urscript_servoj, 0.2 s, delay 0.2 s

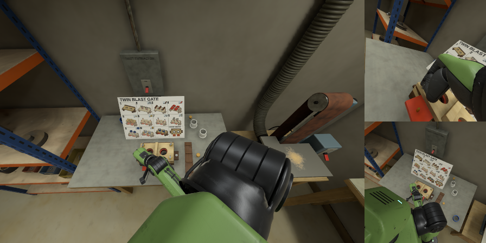R joints -15 -10 111 -39 -4, 459 -95 91, 33 10 -94, 94 -4 33, 0, tips 21 44 80, 18 44 123, 6 43 75, -10 40 66. Torso joints 890. Base. Head -49 52. Camera 99 -57 779, 41 -47 -78, -75 -66 0
servoj([-0.2621, -0.1669, 1.9294, -0.6888, -0.0695])
rq_move(255)
set_thumb([0.021, 0.044, 0.080])
set_index([0.018, 0.044, 0.123])
set_middle([0.006, 0.043, 0.075])
set_ring([-0.010, 0.040, 0.066])
set_torso([0.890])
set_base([0.000, 0.000, 0.0000])
set_head([-0.8495, 0.9004])

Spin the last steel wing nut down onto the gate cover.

servoj([-0.2182, -0.1629, 1.8875, -0.6841, -0.0588])
set_thumb([0.022, 0.045, 0.081])
set_index([0.016, 0.052, 0.125])
set_base([0.000, 0.000, 0.0003])
